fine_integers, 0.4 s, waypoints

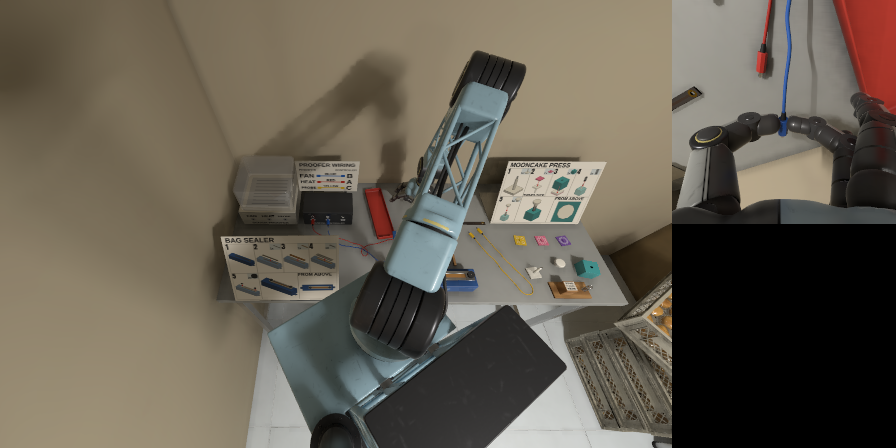R 472 -557 66, 11 -10 -99, 87 49 5, 7, tips 0 -17 157, 30 95 176, 0 13 160, -30 95 176. Base. Head -32 57. Camera -1 166 1094, 46 -28 -84, -52 -85 0
47170,-55653,6633,15113,25827,-443,662,0,-1661,15735,3034,9490,17621,0,1331,15989,-3034,9487,17604,0,0,0,-5514,10000

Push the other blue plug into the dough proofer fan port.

39649,-42414,8982,12390,27134,301,0,0,-1130,15457,3034,9498,17614,0,490,15519,-3034,9476,17613,3,0,-1,-5509,10000
